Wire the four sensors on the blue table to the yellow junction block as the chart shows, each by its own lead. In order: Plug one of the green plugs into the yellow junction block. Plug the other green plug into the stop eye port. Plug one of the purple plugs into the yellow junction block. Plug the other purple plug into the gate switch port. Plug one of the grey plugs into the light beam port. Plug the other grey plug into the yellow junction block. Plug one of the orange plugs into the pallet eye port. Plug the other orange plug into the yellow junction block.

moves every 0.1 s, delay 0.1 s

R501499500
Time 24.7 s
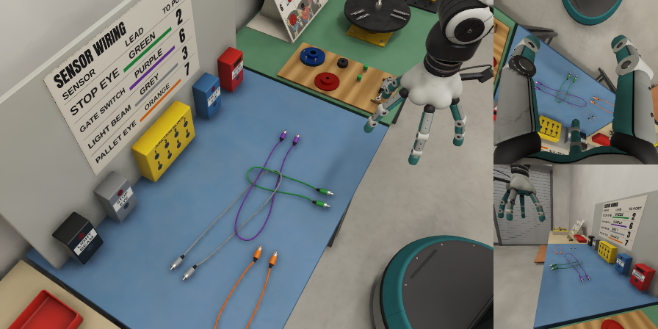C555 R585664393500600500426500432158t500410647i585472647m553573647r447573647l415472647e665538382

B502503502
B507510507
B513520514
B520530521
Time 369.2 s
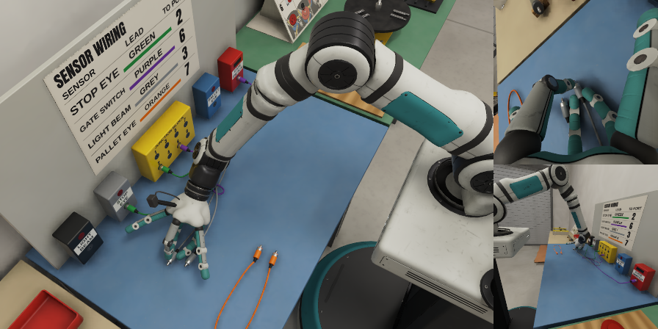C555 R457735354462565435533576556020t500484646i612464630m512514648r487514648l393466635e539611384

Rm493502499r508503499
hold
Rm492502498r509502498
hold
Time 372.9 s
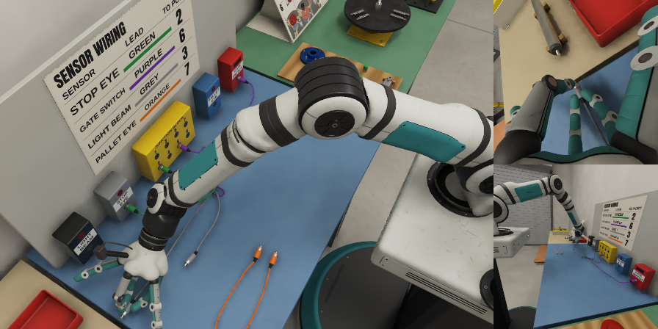C555 R436730322460567437535575557018t500484646i613464629m511513647r489513647l394466635e534617365

R501494505504509499500r522495490
R501492506505511499500m478495490
R501492506506512499500
R500493506507513500500
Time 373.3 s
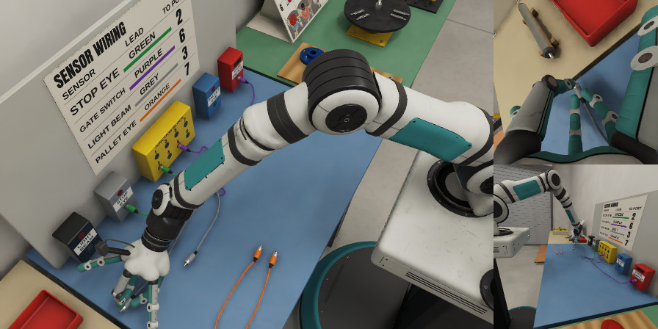C555 R436728325451572450545570556018t500484646i613464629m511513647r489513647l394466635e538611363

R500494505507513500500m478495489r523496489
R500494506506513499500m477495489
R499494506506513500500
R499495506506513500500r524496489
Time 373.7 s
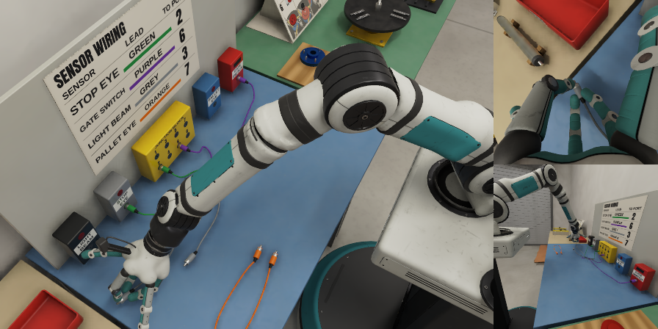C555 R435726328444575465555565552017t500484646i613464629m511513647r489513647l394466635e541606359

R499495506505513500500m477496489
R499496506505513501500m476496489
R499496506505513501500
R498496506505513500500
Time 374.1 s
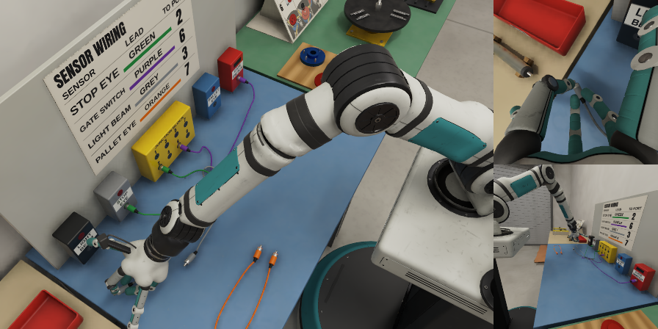C555 R433725331438577483565562545017t500484646i613464629m511513647r489513647l394466635e543604356

R498497507504514501500m476496488r525496488
R498498506504514501500m475496488
R498498506505514502500
R497498506505513502500r526496488
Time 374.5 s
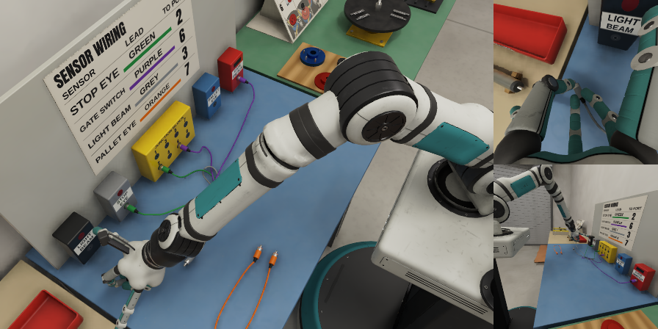C555 R431724334436576501572560534017t500484646i613464629m511513647r489513647l394466635e543605352

R497498506504513502500
R497499506504513502500
R497499505504514502500m474496488
R497499505505514502500r527496487
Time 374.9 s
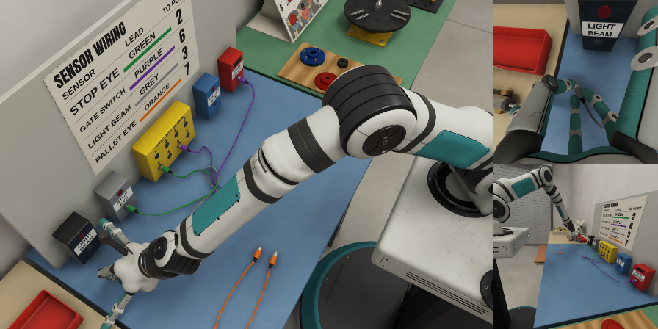C555 R429724337436574518576561523017t500484646i613464629m511513647r489513647l394466635e542608348

R498500505505513502500
R498501505504513503500m474496487
R497500505504513503500m473496487
R496501506504513503500r528495487
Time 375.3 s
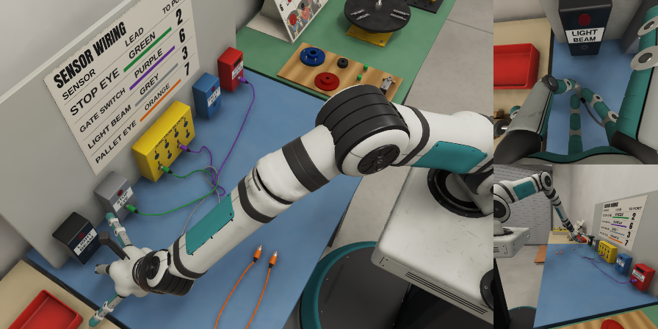C555 R428725340438570535577562512017t500484646i613464629m511513647r489513647l394466635e540613344

R495501508503513503500
R495501508503514504500
R494501508503514504500
R492501508503513505500m472496486r529496486
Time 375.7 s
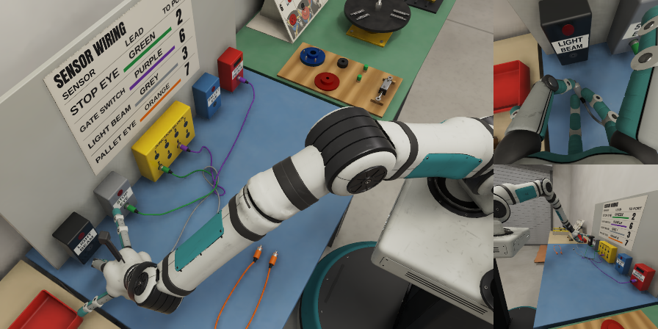C555 R425726343443566548576565501017t500484646i613464629m511513647r489513647l394466635e537621341

R490501510502512505500
R489502510501509505500
R489501510500506504500r529496485
R491499507500503503500m471496486
